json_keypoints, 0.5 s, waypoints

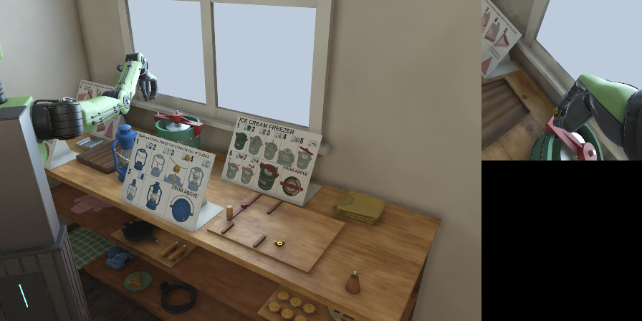R 739 -414 330, 0 0 -100, 88 -47 1, 7, tips 15 27 124, 21 50 125, 4 49 125, -13 47 122. Base. Camera -1149 -437 918, 87 -19 -46, -23 -97 -2
{"arm": {"points": [738.2, -414.1, 450.0, 726.7, -408.0, 329.9, 750.8, -420.9, 330.1], "thumb": [15.1, 26.9, 124.4], "index": [20.8, 50.0, 125.4], "middle": [4.0, 48.7, 125.1], "ring": [-12.7, 47.0, 122.0]}, "base": [0.0, 0.0, 0.000]}

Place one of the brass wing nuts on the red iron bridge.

{"arm": {"points": [737.0, -412.6, 450.2, 729.2, -408.0, 330.1, 746.8, -417.4, 330.3], "thumb": [17.6, 43.3, 120.3], "index": [20.3, 45.9, 123.4], "middle": [4.5, 43.0, 121.7], "ring": [-12.7, 46.9, 122.0]}, "base": [33.6, -0.9, -0.052]}
